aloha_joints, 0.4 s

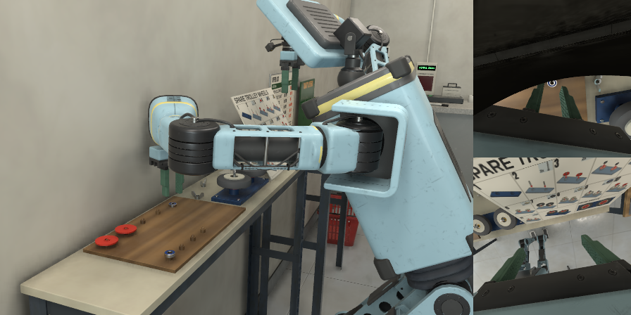R joints 17 128 44 113 -45 96 -135, 365 -300 285, 0 0 -100, 0 -100 0, 110. L joints 120 39 -87 97 -89 94 -147, 535 194 45, 1 0 -100, -43 -90 0, 32. Torso joints 381. Base. Camera -41 1190 421, 36 -90 -24, -93 -38 2
[2.099, 0.682, -1.518, 1.694, -1.549, 1.633, -2.572, 0.29, 0.296, 2.242, 0.762, 1.974, -0.777, 1.681, -2.357, 1.00, 0.381, 0.000, 0.000, 0.000]

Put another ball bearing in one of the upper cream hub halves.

[2.069, 0.683, -1.529, 1.697, -1.576, 1.605, -2.567, 0.29, 0.296, 2.243, 0.762, 1.974, -0.777, 1.681, -2.357, 1.00, 0.381, 0.000, 0.000, 0.000]
